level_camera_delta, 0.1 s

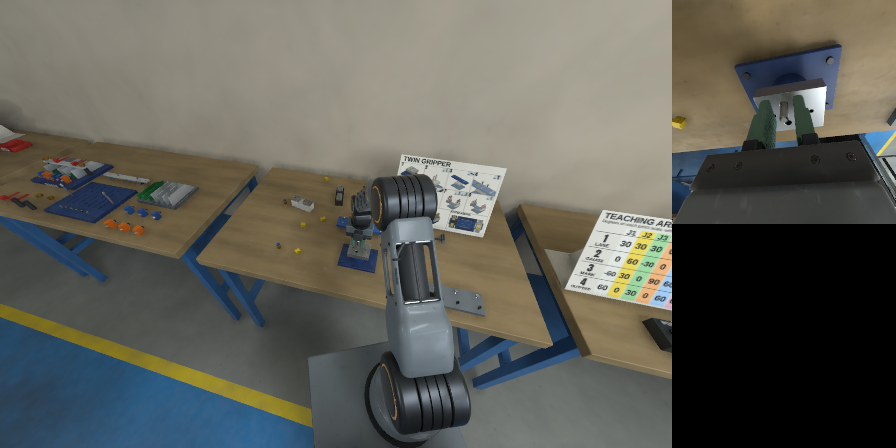R 88 675 557, 0 100 0, 97 0 -25, 24. Base. Head -10 46. Camera 763, 0 72 69, 100 0 0

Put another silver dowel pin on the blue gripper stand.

R500496500 B500500500 E501500
